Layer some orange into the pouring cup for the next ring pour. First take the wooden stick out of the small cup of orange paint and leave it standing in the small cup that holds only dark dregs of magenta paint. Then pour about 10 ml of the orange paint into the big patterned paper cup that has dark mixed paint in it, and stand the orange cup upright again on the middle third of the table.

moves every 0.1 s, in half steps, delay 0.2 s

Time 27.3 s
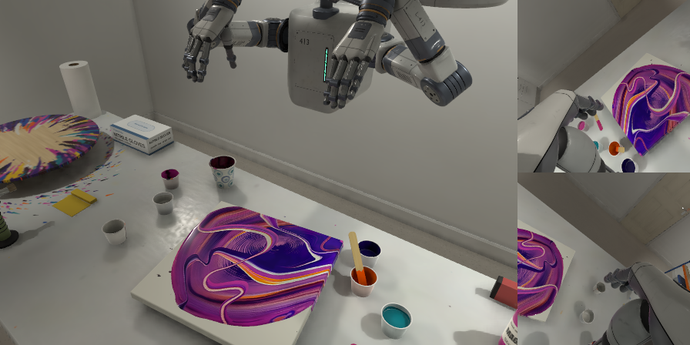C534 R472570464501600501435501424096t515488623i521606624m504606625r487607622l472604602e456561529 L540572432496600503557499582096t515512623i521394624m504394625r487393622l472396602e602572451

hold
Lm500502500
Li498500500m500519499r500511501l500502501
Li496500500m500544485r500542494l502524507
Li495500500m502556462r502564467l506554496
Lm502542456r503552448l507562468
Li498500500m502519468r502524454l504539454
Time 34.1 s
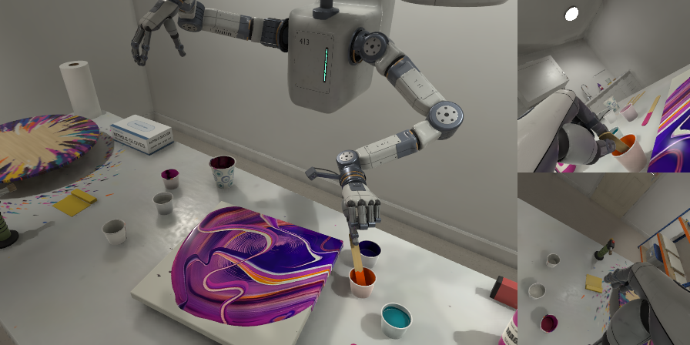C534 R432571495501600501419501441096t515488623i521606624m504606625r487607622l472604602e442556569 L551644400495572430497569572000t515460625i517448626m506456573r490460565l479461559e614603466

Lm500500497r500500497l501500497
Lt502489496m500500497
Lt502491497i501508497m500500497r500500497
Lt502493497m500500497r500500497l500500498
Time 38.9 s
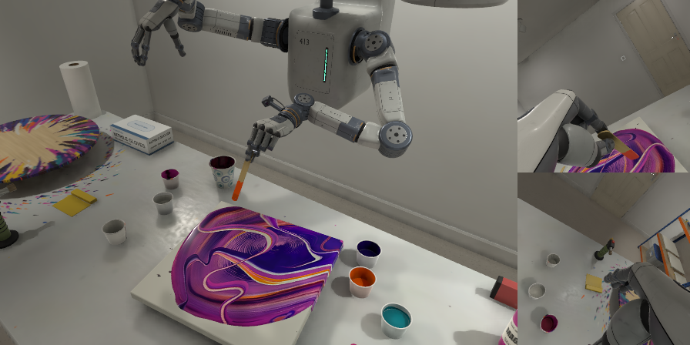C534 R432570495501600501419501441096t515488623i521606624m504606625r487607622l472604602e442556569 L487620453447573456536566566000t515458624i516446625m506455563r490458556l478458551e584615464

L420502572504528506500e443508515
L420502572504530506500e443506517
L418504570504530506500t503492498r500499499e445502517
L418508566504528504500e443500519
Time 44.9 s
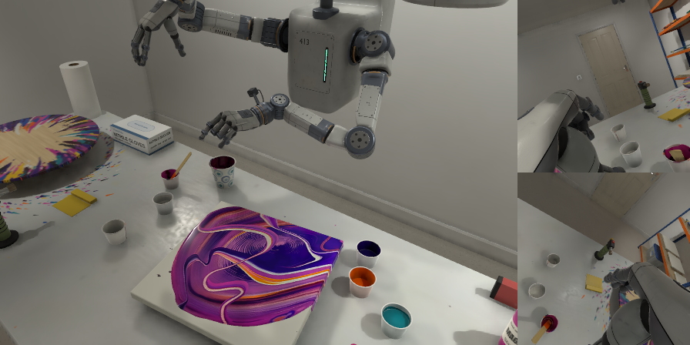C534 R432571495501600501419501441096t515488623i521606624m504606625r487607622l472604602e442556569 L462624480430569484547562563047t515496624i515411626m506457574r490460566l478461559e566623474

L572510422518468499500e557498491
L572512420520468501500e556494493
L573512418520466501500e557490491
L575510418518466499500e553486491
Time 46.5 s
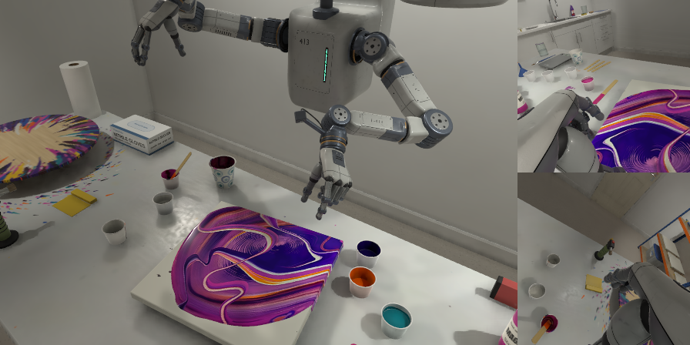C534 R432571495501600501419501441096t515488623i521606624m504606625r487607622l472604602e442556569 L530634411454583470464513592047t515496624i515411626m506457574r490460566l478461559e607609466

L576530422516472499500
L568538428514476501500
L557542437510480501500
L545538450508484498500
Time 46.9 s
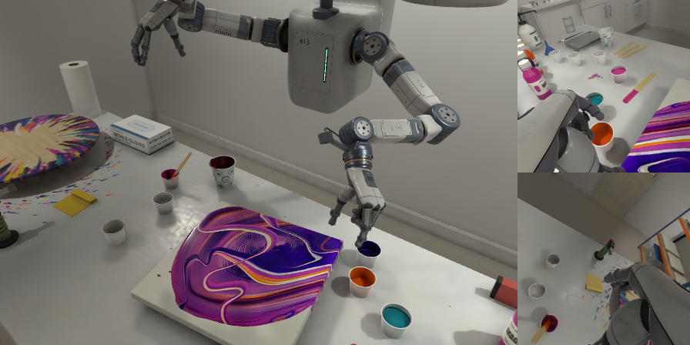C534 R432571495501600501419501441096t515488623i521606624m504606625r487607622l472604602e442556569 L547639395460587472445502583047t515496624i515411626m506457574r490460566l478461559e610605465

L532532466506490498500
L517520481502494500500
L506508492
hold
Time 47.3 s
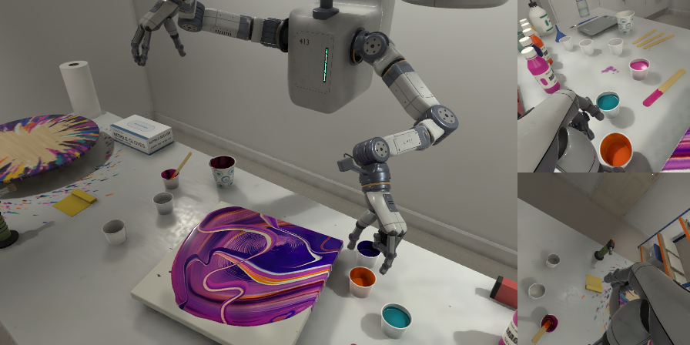C534 R432571495501600501419501442096t515488623i521606624m504606625r487607622l472604602e442556569 L557647386462589473437496577047t515496624i515411626m506457574r490460566l478461559e609605464

hold
hold
hold
L498500502
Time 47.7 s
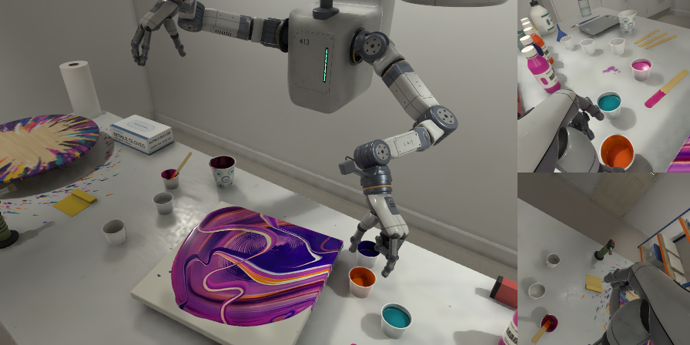C534 R432571495501600501419501442096t515488623i521606624m504606625r487607622l472604602e442556569 L557647386462588472436497577047t515496624i515411626m506457574r490460566l478461559e609606465

hold
hold
hold
Lt500501500i500498500m500500502
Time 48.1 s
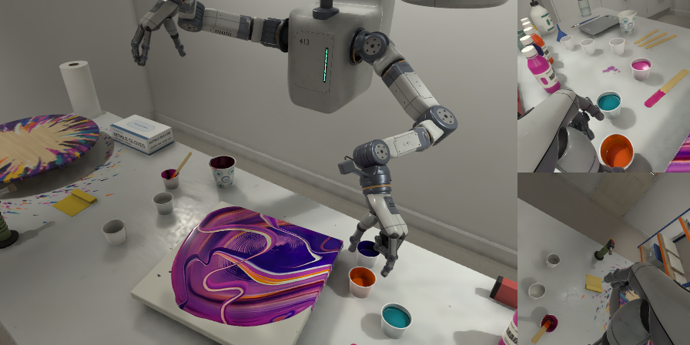C534 R432571495501600501419501441096t515488623i521606624m504606625r487607622l472604602e442556569 L557647386462588472436497577047t515496624i515411626m506457574r490460566l478461559e609606465

Lt500505500i503493500m499498516
Lt500511500i506490500m498482538
Lt500514499i506490500m499451547
Lt500511498i506490498m501442534
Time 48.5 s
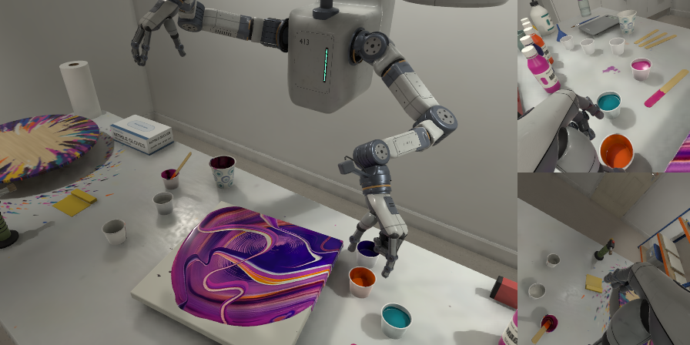C534 R432571495501600501419501441096t515488623i521606624m504606625r487607622l472604602e442556569 L557647386462588472436497577052t515499625i517406626m506457583r490460566l478461559e609606465

Lm502458513
Li502497499m501478501
hold
Lt500501500m500495500
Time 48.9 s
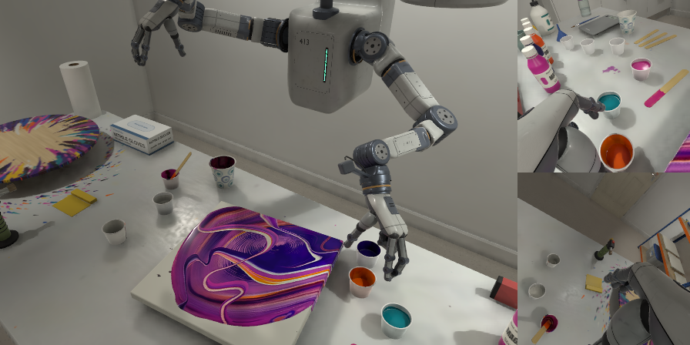C534 R432571495501600501419501441096t515488623i521606624m504606625r487607622l472604602e442556569 L557647386462588472436497577096t515511623i523398625m506400625r490460566l478461559e609606465

hold
hold
hold
hold
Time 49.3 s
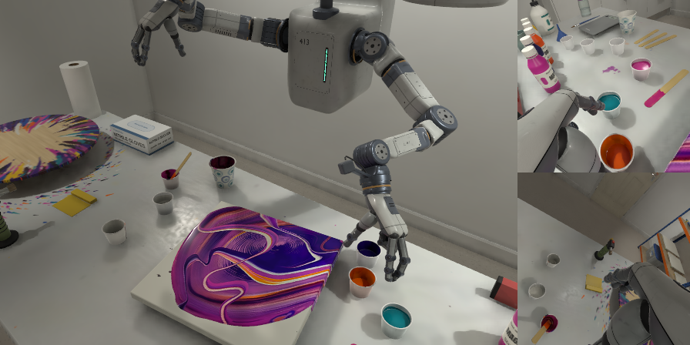C534 R432571495501600501419501441096t515488623i521606624m504606625r487607622l472604602e442556569 L557647386462588472436497577096t515513623i524396625m506394625r490460566l478461559e609606465

hold
hold
hold
hold
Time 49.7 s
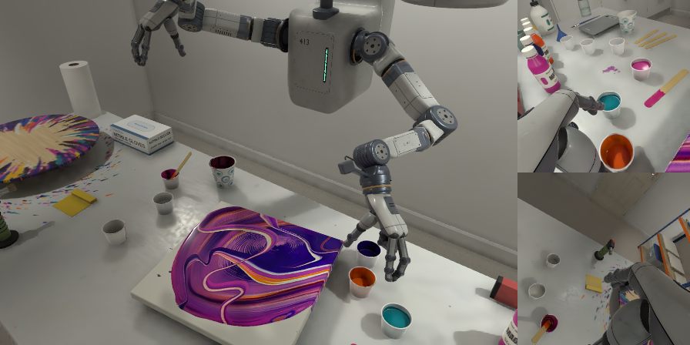C534 R432571495501600501419501441096t515488623i521606624m504606625r487607622l472604602e442556569 L557647386462588472436497577096t515512623i524396625m506394625r490460566l478461559e609606465

hold
hold
hold
hold
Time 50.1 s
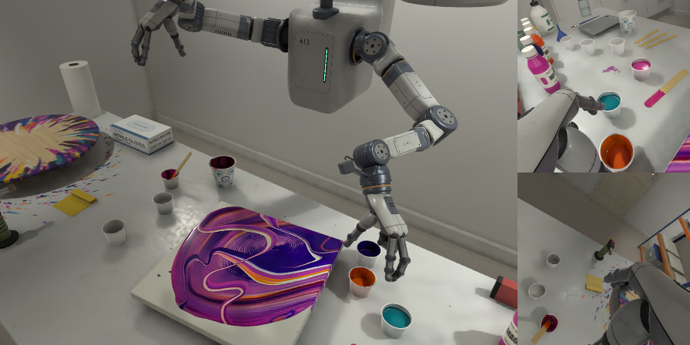C534 R432571495501600501419501441096t515488623i521606624m504606625r487607622l472604602e442556569 L557647386462588472436497577096t515512623i524396625m506394625r490460566l478461559e609606465

hold
hold
hold
hold
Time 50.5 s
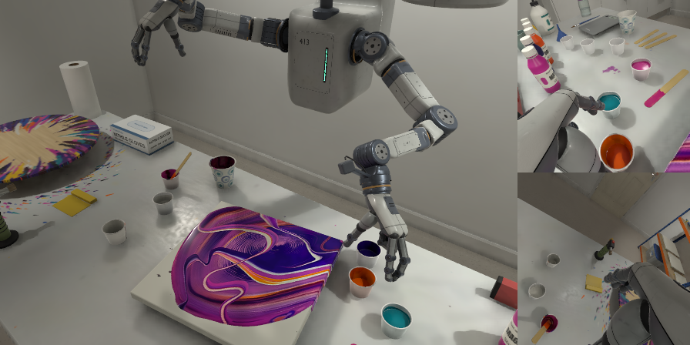C534 R432571495501600501419501441096t515488623i521606624m504606625r487607622l472604602e442556569 L557647386462588472436497577096t515512623i524396625m506394625r490460566l478461559e609606465

hold
hold
hold
hold
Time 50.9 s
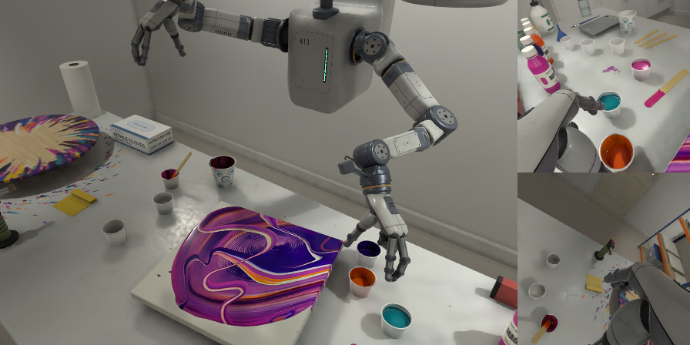C534 R432571495501600501419501441096t515488623i521606624m504606625r487607622l472604602e442556569 L557647386462588472436497577096t515512623i524396625m506394625r490460566l478461559e609606465

hold
L496520500t500490502i500511501m500512500
L492542500
L492554502t500491501i500504500m500510500e488516505
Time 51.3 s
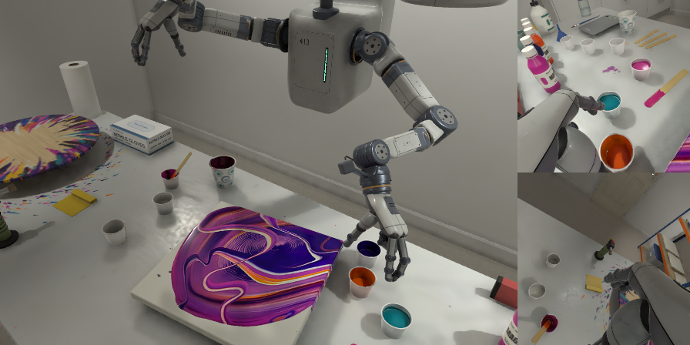C534 R432571495501600501419501441096t515488623i521606624m504606625r487607622l472604602e442556569 L557647386462588472436497577096t515512623i524396625m506394625r490460566l478461559e609606465

L494552502t500495500i500501499e490512505
L498546500t500497500m500502500
L500538500t500489501i500507501m500507500r500500498l501500498
L500522500t500499500i500501500m500501500r500500501l501500500
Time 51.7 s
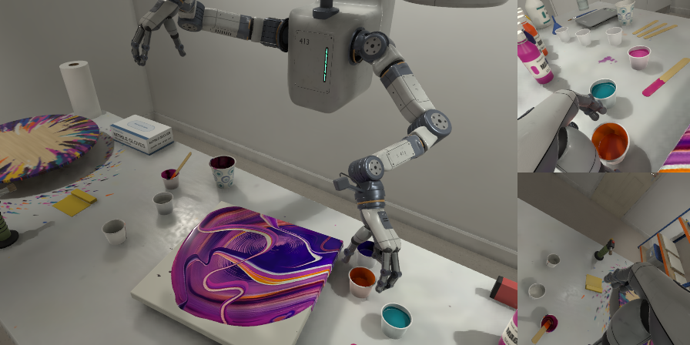C534 R432570495501600501419501441096t515488623i521606624m504606625r487607622l472604602e442556569 L555659386462588473436497577081t515501624i523405625m506406625r490460566l478461559e606609466

Lm500498500
Lm500496500l500500501
hold
Lt500496500i500505500m500505500
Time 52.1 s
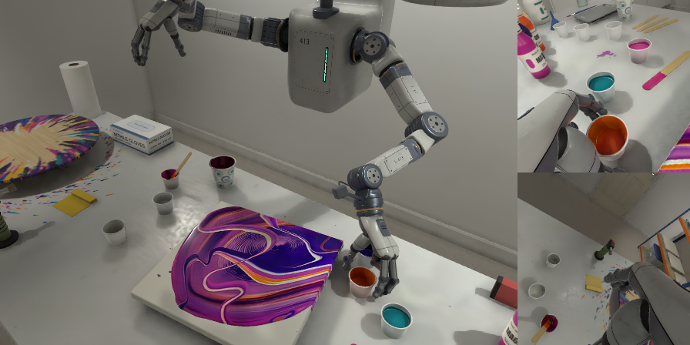C534 R432571495501600501419501441096t515488623i521606624m504606625r487607622l472604602e442556569 L555663386462588472436497577077t515498625i523407625m506407625r490460566l479461559e605611467

hold
Li500505500m500505500
Lt500496500i500505500m500505500
Lt500496500i500505500m500505500
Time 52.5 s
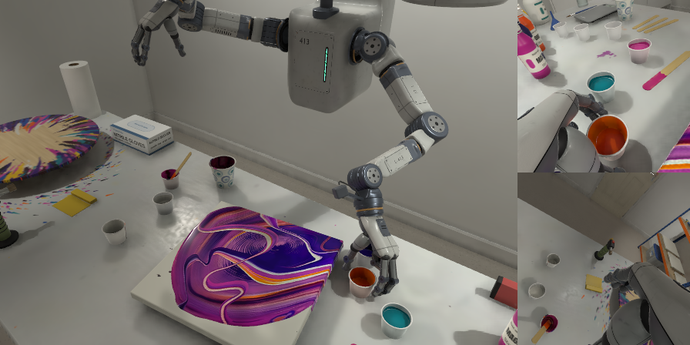C534 R432571495501600501419501442096t515488623i521606624m504606625r487607622l472604602e442556569 L555662386462588472436497577070t515496625i523411625m506411625r490460566l479461559e605611467

Lt500496500i500505500m500505500
Lt500496500i500505500m500505500
Lt500496500i500505500m500505500
Lt500496500i500505500m500505500
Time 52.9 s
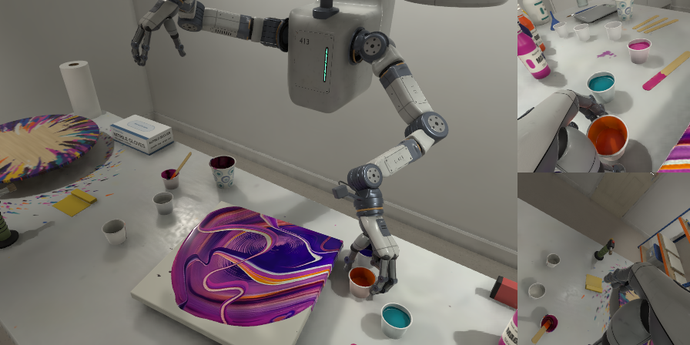C534 R432571495501600501419501441096t515488623i521606624m504606625r487607622l472604602e442556569 L555662386462588472436497577061t515492625i523417625m506416625r490460566l479461559e605611467

Lt500496500i500505500m500505500
Lt500496500i500505500m500505500
Lt500496500i500505500m500505500
Lt500501500i501500500m500505500
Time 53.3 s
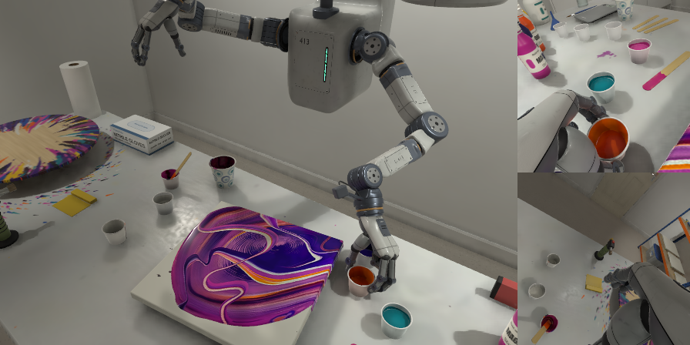C534 R432571495501600501419501441096t515488623i521606624m504606625r487607622l472604602e442556569 L555662386462588472436497577050t515487625i523422625m506422625r490460566l479461559e605611467

Lt500501500i500499500m500505500
Lt500497500i500502500m500501500
Lt500491499i499504499m500501499r500500498l500500498
Lt500489499i500505499r500500497
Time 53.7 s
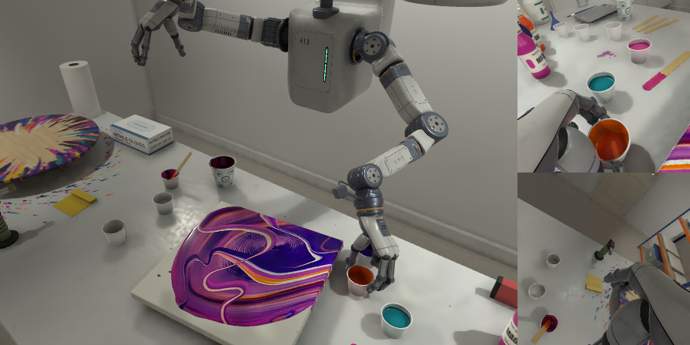C534 R432571495501600501419501441096t515488623i521606624m504606625r487607622l472604602e442556569 L555662386462588472436497577049t515489625i524423625m506427626r490460566l479461559e605611467

Lm500503499l501500497
Lt500492499i500505500m500504499r500500497
Lr500500497l501499497
hold
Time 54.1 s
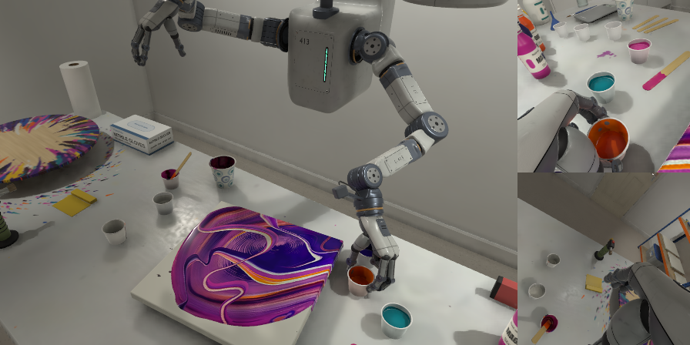C534 R432571495501600501419501441096t515488623i521606624m504606625r487607622l472604602e442556569 L555662386462588472436497577045t515485624i524425625m506426625r490460564l479461557e605611467

L500496500t501493499r500500497l500500498
L500476500r500500497l500500498
L500454498
L498438498
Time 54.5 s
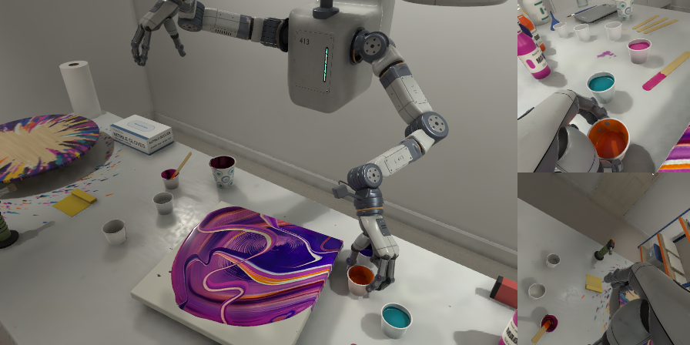C534 R432571495501600501419501441096t515488623i521606624m504606625r487607622l472604602e442556569 L555662386462588473436497577045t515485624i524425626m506426625r491460560l479460554e605611467

L498436498t501492499i499505499m500504499r499499499l500499499
L500446500
L502458500
L502478500t501492500r500498499l500499500
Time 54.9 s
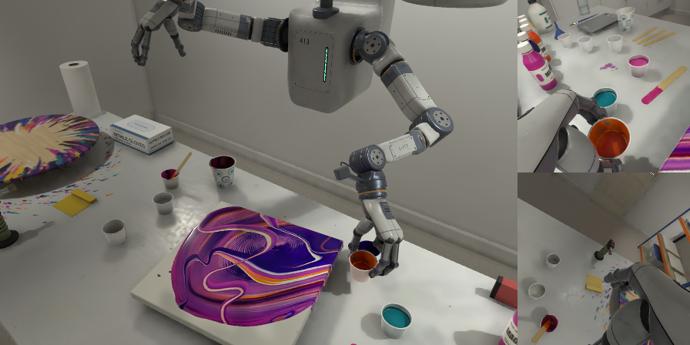C534 R432571495501600501419501441096t515488623i521606624m504606625r487607622l472604602e442556569 L555649386462588472436497577044t515485624i524425626m506427625r490460558l479460552e607607465

L500492500500502498500
hold
L500500500500500500500
L498498502
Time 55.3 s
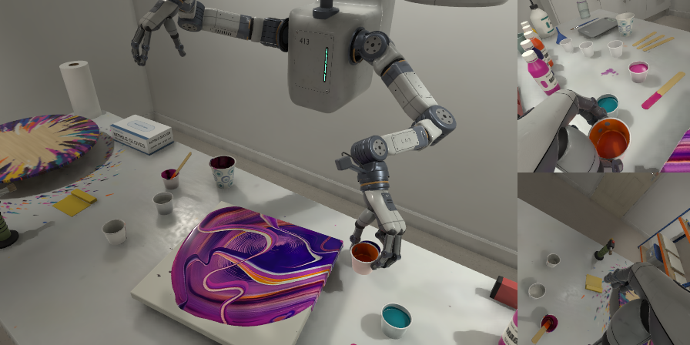C534 R432571495501600501419501441096t515488623i521606624m504606625r487607622l472604602e442556569 L555645386463589473437497577044t515485625i524426625m506428625r490458557l478459552e607605464

L483490517500508500500
L466478534500516500500
L451468553500524500500e510488497
L442466565502530500500
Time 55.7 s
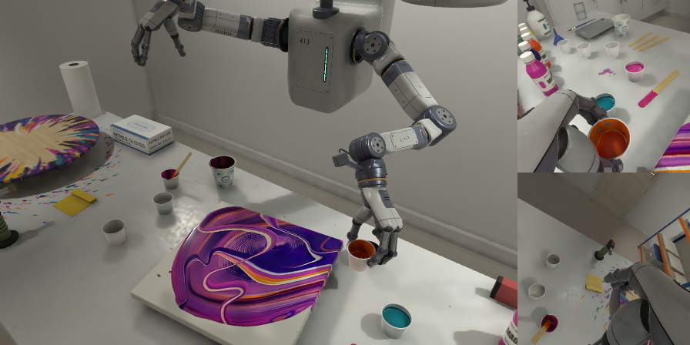C534 R432571495501600501419501441096t515488623i521606624m504606625r487607622l472604602e442556569 L552643388462589474440497580044t515485625i524426625m506428625r490458557l478459552e608605464

L438470567502536502500
L439480561502538502500
L445490555500538500500
L445494555500538502500
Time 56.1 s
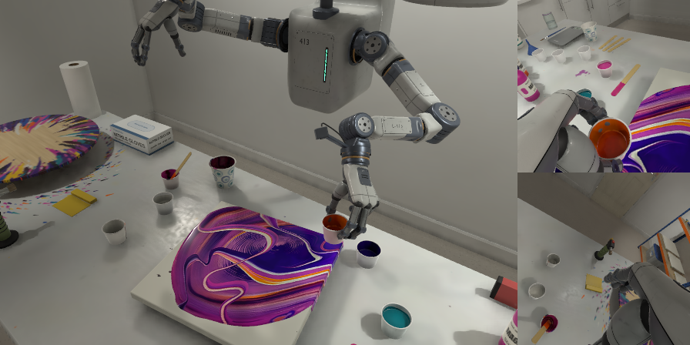C534 R432571495501600501419501441096t515488623i521606624m504606625r487607622l472604602e442556569 L539637401456589484460497591044t515485625i524426625m506428625r490458557l478459552e609604463

L449498555502536502500
L449498555502538502500
L449496553500538502500
L449498553500536500500
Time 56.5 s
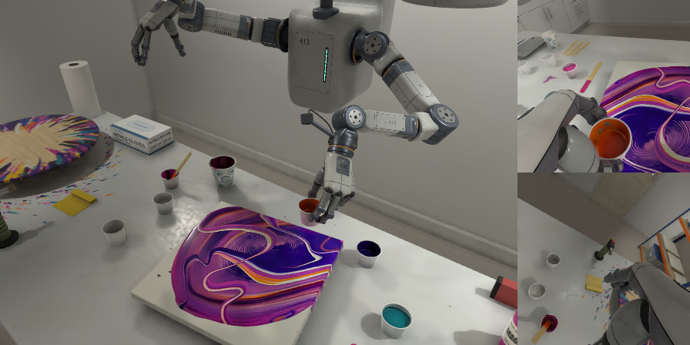C534 R432571495501600501419501441096t515488623i521606624m504606625r487607622l472604602e442556569 L526636414453588497486496599044t515485625i524426625m506428625r490458557l478459552e609604464

L449498555500538500500e486500493
L449500555502538502500
L451500555502536502500
L449500557500536502500
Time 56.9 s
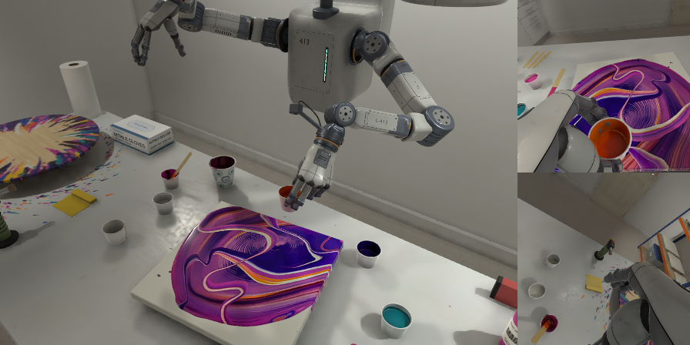C534 R432571495501600501419501441096t515488623i521606624m504606625r487607622l472604602e442556569 L514635426454588510515496599044t515485625i524426625m506428625r490458557l478459552e606605463

L447498557500538502500
L447500555500538500500t500492499m500502500
L449500555500538500500
L451500555502536502500
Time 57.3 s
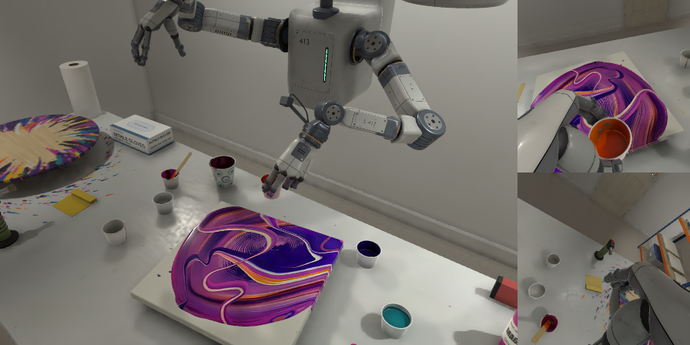C534 R432571495501600501419501442096t515488623i521606624m504606625r487607622l472604602e442556569 L502635439458588523541496591044t515485625i524426625m506428625r490458557l478459552e601607462

L449500553502536502500
L447498555500538502500
L447498555498538500500
L447498555498536500500
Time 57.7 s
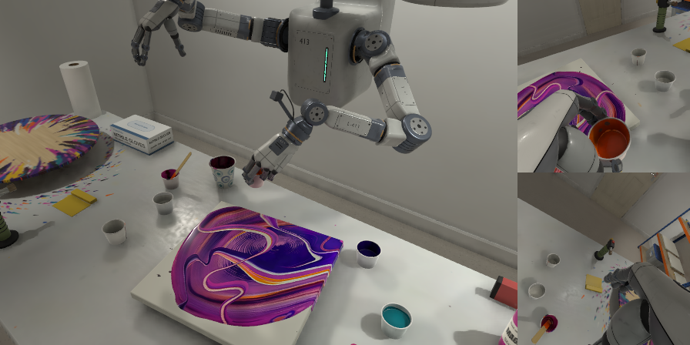C534 R432571495501600501419501442096t515488623i521606624m504606625r487607622l472604602e442556569 L490635451465587534565496576044t515485624i524425625m506427625r490458557l478459552e592609461

L445498557494534500500
L443496559490534499500
L445492559486534499500
L447492555482530499500
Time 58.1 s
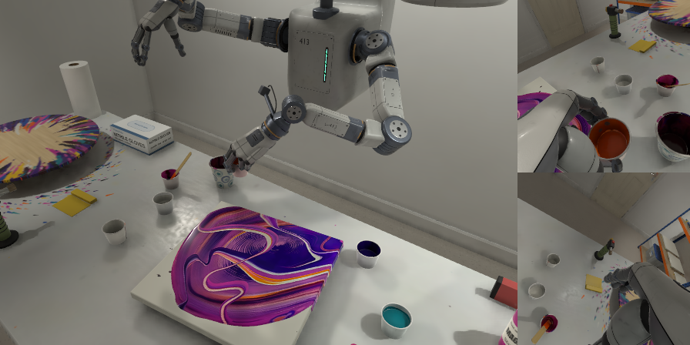C534 R432571495501600501419501442096t515488623i521606624m504606625r487607622l472604602e442556569 L478635465476589539583498556044t515485624i524425625m506427625r490458557l478459552e580610460

L451494553476526499500
L459496548472522500500
L470500540468516500500
L480506529466508500500e466490506
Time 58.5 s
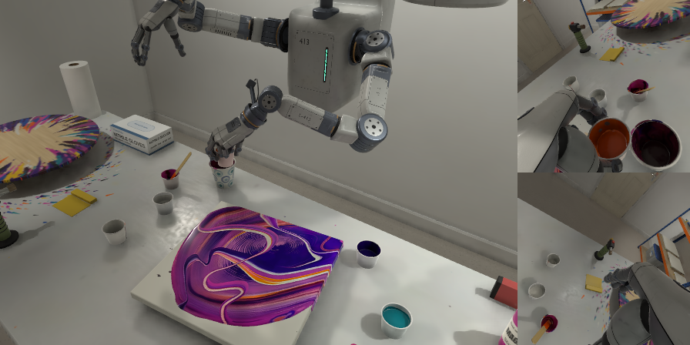C534 R432571495501600501419501442096t515488623i521606624m504606625r487607622l472604602e442556569 L467633477485594529593504536044t515485624i524425625m506427625r490458557l478459552e565609461

L487506521464504502500
L491506516462502502500
L493508512464500502500
L493508512470500502500
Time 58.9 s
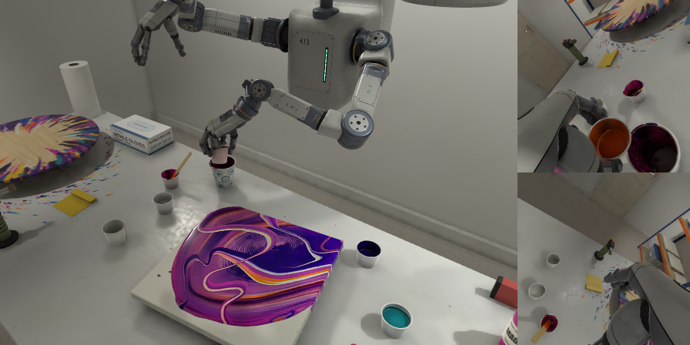C534 R432571495501600501419501441096t515488623i521606624m504606625r487607622l472604602e442556569 L463634481486599505595512528044t515485624i524425625m506427625r490458557l478459552e557607463

L495508510476500501500
L498506508482500499500
hold
L500500500498500500500
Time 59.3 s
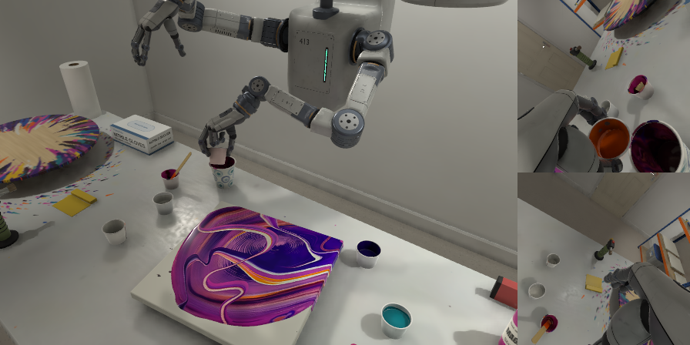C534 R432571495501600501419501441096t515488623i521606624m504606625r487607622l472604602e442556569 L461635482485598483595518525044t515485624i524425625m506427625r490458557l478459552e553607465

hold
hold
hold
hold
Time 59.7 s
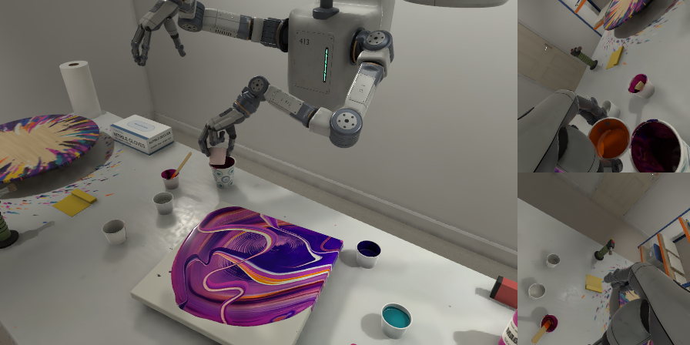C534 R432571495501600501419501441096t515488623i521606624m504606625r487607622l472604602e442556569 L461635483485597481595519524044t515485624i524425625m506427625r490458557l478459552e552607465

hold
hold
hold
hold
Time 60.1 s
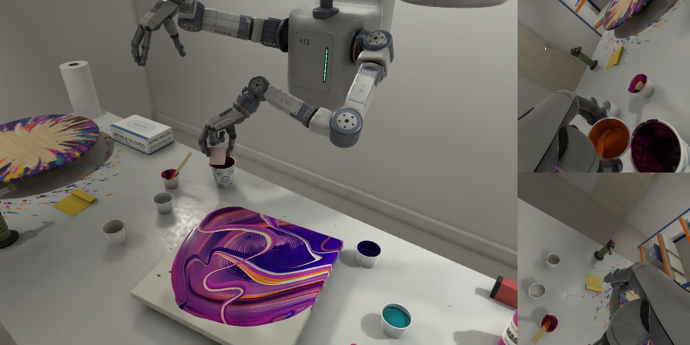C534 R432571495501600501419501441096t515488623i521606624m504606625r487607622l472604602e442556569 L461635483486597481595519524044t515485624i524425625m506427625r490458557l478459552e552607465

hold
hold
hold
hold
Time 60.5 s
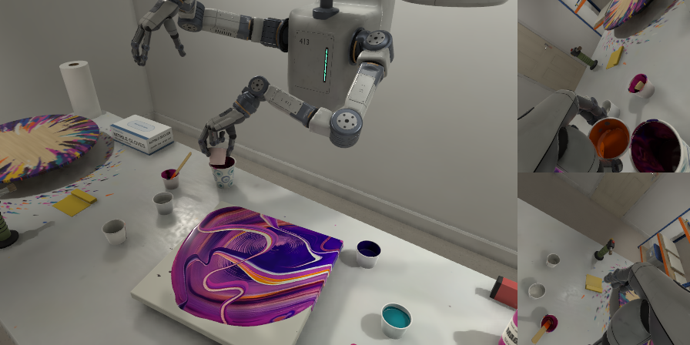C534 R432571495501600501419501441096t515488623i521606624m504606625r487607622l472604602e442556569 L461635483486597481595519524044t515485624i524425625m506427625r490458557l478459552e552607465

hold
hold
hold
hold
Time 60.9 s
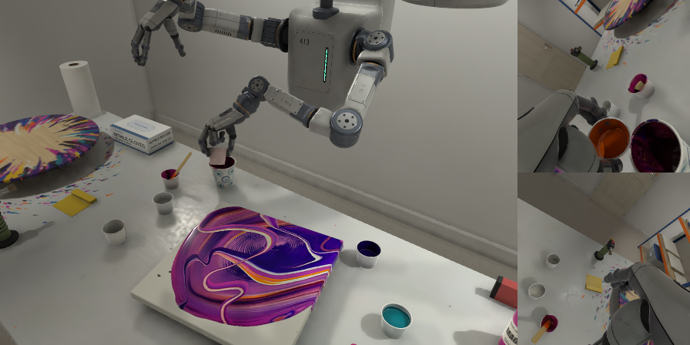C534 R432571495501600501419501441096t515488623i521606624m504606625r487607622l472604602e442556569 L461635483486597481595519524044t515485624i524425625m506427625r490458557l478459552e552607465

hold
hold
hold
hold
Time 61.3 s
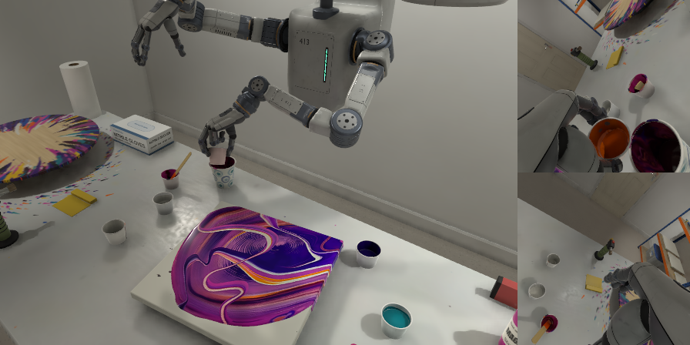C534 R432571495501600501419501441096t515488623i521606624m504606625r487607622l472604602e442556569 L461635483486597481595519524044t515485624i524425625m506427625r490458557l478459552e552607465

hold
Lt502492499m500503499
hold
hold
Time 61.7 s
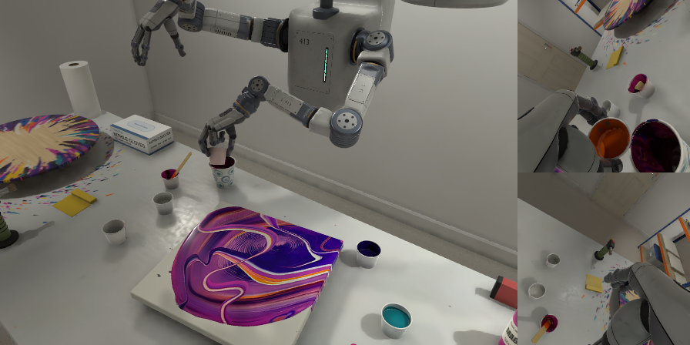C534 R432571495501600501419501441096t515488623i521606624m504606625r487607622l472604602e442556569 L461635483486597481595519524044t515485624i524425625m506427625r490458557l478459552e552607465

hold
hold
hold
hold
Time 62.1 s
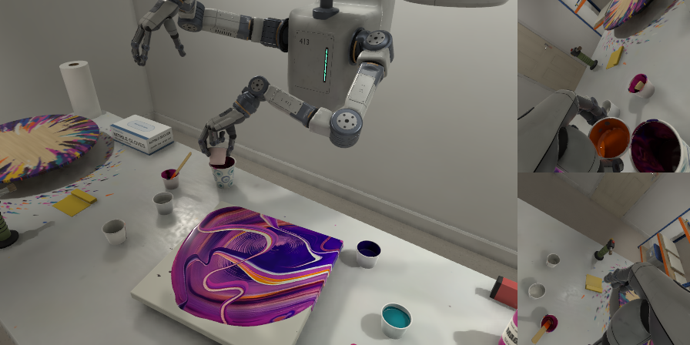C534 R432571495501600501419501441096t515488623i521606624m504606625r487607622l472604602e442556569 L461635483486597481595519524044t516485624i524425625m506427625r490458557l478459552e552607465

hold
Lt499492499
hold
hold
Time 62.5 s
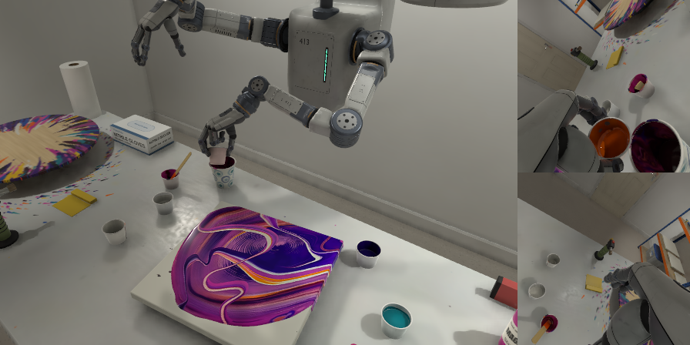C534 R432571495501600501419501441096t515488623i521606624m504606625r487607622l472604602e442556569 L461635483486597481595519524044t516485624i524425625m506427625r490458557l478459552e552607465

hold
hold
hold
hold
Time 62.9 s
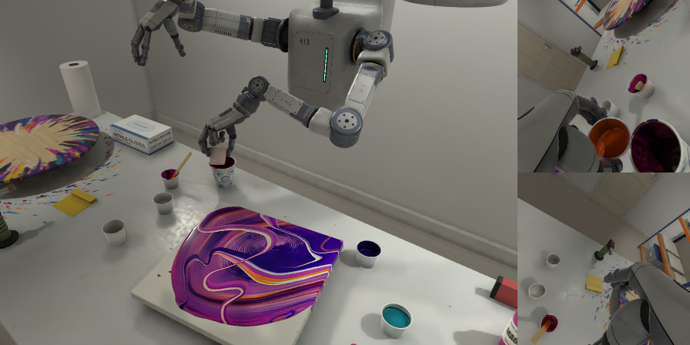C534 R432571495501600501419501441096t515488623i521606624m504606625r487607622l472604602e442556569 L461635483486597481595519524044t515485624i524425625m506427625r490458557l478459552e552607465

hold
L508502504484500501500
L514504507468500500500
L510504509466500500500
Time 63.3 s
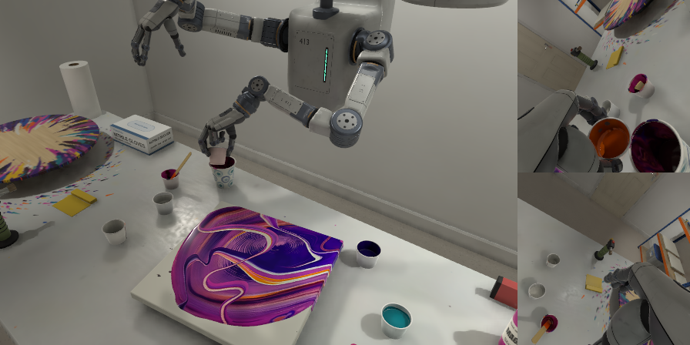C534 R432571495501600501419501441096t515488623i521606624m504606625r487607622l472604602e442556569 L462635482485597480595519524044t515485624i524425625m506427625r490458557l478459552e552607465

L502502508470500500500
L500504508472500500500
L499506510472500500500
L501506510474500501500
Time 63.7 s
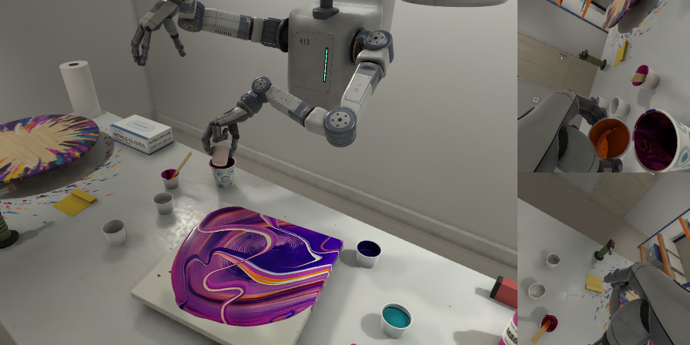C534 R432571495501600501419501442096t515488623i521606624m504606625r487607622l472604602e442556569 L463635483485589457595525518044t515485624i524425625m506427625r490458557l478459552e549608467

L502506508476500501500e481496511
L500506506476500501500
L500506506478500501500
L500508508480500501500
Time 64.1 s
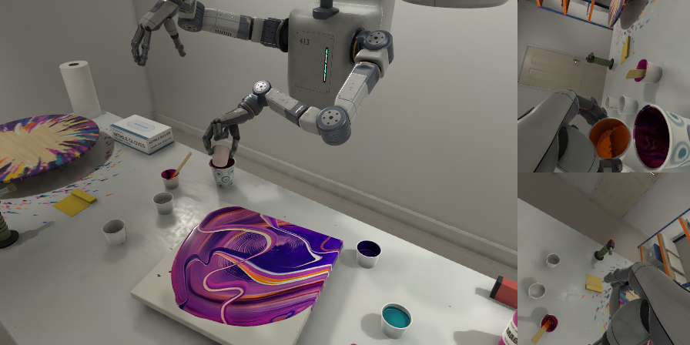C534 R432571495501600501419501441096t515488623i521606624m504606625r487607622l472604602e442556569 L463636485485579441595528513044t515485624i524425625m506427625r490458557l478459552e546608470

L500508506484500501500
L500504504490500501500
hold
L500500500
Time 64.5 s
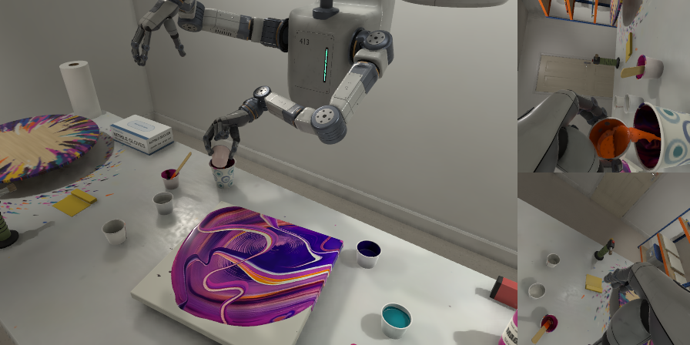C534 R432571495501600501419501441096t515488623i521606624m504606625r487607622l472604602e442556569 L463636485484570430595531509044t515485624i524425625m506427625r490458557l478459552e543608473

hold
hold
hold
hold
